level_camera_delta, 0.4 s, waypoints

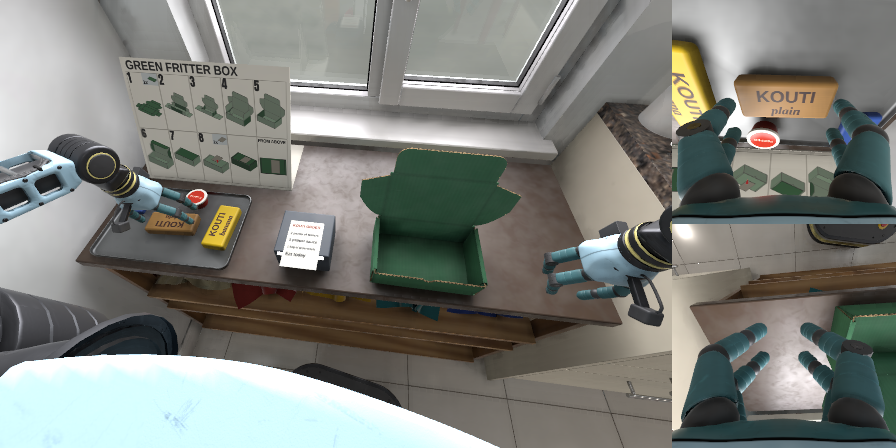R 405 448 178, 2 100 8, -98 0 19, 34, tips 18 -25 131, 19 25 131, -19 25 131, -19 -25 131. L -408 522 383, 1 97 22, -100 0 4, 102, tips 18 59 131, 19 -58 131, -19 -59 131, -19 59 131. Base. Head 17 56. Camera 1320, 0 83 56, 100 0 0

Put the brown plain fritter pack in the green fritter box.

R500500500500500500501t500500500i500500500m500501500r500500500 L499509498500501500510t500518493i500481493m500481493r500518493 B500500500
